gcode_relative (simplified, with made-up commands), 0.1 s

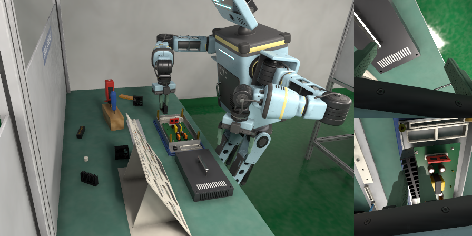R 418 -42 139, -1 0 -100, -99 -12 1, 17. L 262 451 184, 1 1 -100, -74 68 0, 110. Base. Camera 790 1318 806, -28 -84 -46, -96 29 6

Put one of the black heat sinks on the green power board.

T1 G91 G1 X-2.4 Y21.0 Z-7.6 A-0.1 B0.1 C-1.7 S0.0
